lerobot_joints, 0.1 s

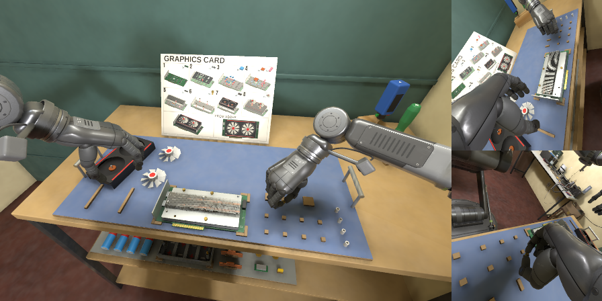R joints 92 32 -91 82 128 -79 -83, 456 -74 58, -6 6 -100, -61 79 8, 0, tips 17 35 106, 19 56 108, 7 44 71, -10 40 63, -21 39 57. L joints 117 82 -95 119 107 -65 -13, 412 291 182, 0 0 -100, -65 76 1, 58, tips 15 -10 124, 21 -83 126, 4 -83 125, -12 -84 122, -27 -85 109. Torso joints 204. Base. Camera 147 14 514, 73 12 -68, 14 -99 -2
{"right_j1.pos": 92.1, "right_j2.pos": 32.1, "right_j3.pos": -90.9, "right_j4.pos": 82.4, "right_j5.pos": 127.5, "right_j6.pos": -78.7, "right_j7.pos": -83.4, "right_grip.pos": 0, "right_thumb_x.pos": 17.5, "right_thumb_y.pos": 34.5, "right_thumb_z.pos": 106.0, "right_index_x.pos": 18.7, "right_index_y.pos": 56.0, "right_index_z.pos": 107.6, "right_middle_x.pos": 6.6, "right_middle_y.pos": 43.9, "right_middle_z.pos": 70.7, "right_ring_x.pos": -9.9, "right_ring_y.pos": 40.4, "right_ring_z.pos": 62.7, "right_little_x.pos": -21.0, "right_little_y.pos": 39.3, "right_little_z.pos": 57.3, "left_j1.pos": 116.8, "left_j2.pos": 82.2, "left_j3.pos": -94.7, "left_j4.pos": 119.3, "left_j5.pos": 107.1, "left_j6.pos": -65.2, "left_j7.pos": -12.8, "left_grip.pos": 60, "left_thumb_x.pos": 15.1, "left_thumb_y.pos": -10.2, "left_thumb_z.pos": 124.3, "left_index_x.pos": 21.0, "left_index_y.pos": -83.2, "left_index_z.pos": 125.6, "left_middle_x.pos": 4.4, "left_middle_y.pos": -82.9, "left_middle_z.pos": 125.2, "left_ring_x.pos": -12.2, "left_ring_y.pos": -83.9, "left_ring_z.pos": 121.7, "left_little_x.pos": -27.1, "left_little_y.pos": -85.5, "left_little_z.pos": 108.9, "t1.pos": 203.8, "forward.pos": 0.0, "left.pos": 0.0, "turn_left.pos": 0.0}

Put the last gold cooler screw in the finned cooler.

{"right_j1.pos": 92.5, "right_j2.pos": 28.5, "right_j3.pos": -91.8, "right_j4.pos": 87.2, "right_j5.pos": 125.0, "right_j6.pos": -67.5, "right_j7.pos": -70.8, "right_grip.pos": 0, "right_thumb_x.pos": 17.6, "right_thumb_y.pos": 35.1, "right_thumb_z.pos": 105.1, "right_index_x.pos": 18.8, "right_index_y.pos": 55.5, "right_index_z.pos": 107.0, "right_middle_x.pos": 6.5, "right_middle_y.pos": 43.8, "right_middle_z.pos": 71.3, "right_ring_x.pos": -10.0, "right_ring_y.pos": 40.5, "right_ring_z.pos": 62.5, "right_little_x.pos": -20.6, "right_little_y.pos": 39.3, "right_little_z.pos": 57.6, "left_j1.pos": 116.8, "left_j2.pos": 82.2, "left_j3.pos": -94.7, "left_j4.pos": 119.3, "left_j5.pos": 107.1, "left_j6.pos": -65.2, "left_j7.pos": -12.9, "left_grip.pos": 60, "left_thumb_x.pos": 15.0, "left_thumb_y.pos": -10.3, "left_thumb_z.pos": 124.3, "left_index_x.pos": 20.9, "left_index_y.pos": -84.0, "left_index_z.pos": 125.6, "left_middle_x.pos": 4.4, "left_middle_y.pos": -83.0, "left_middle_z.pos": 125.1, "left_ring_x.pos": -12.2, "left_ring_y.pos": -84.1, "left_ring_z.pos": 121.7, "left_little_x.pos": -27.0, "left_little_y.pos": -85.5, "left_little_z.pos": 108.9, "t1.pos": 204.0, "forward.pos": 0.0, "left.pos": 0.0, "turn_left.pos": 0.0}
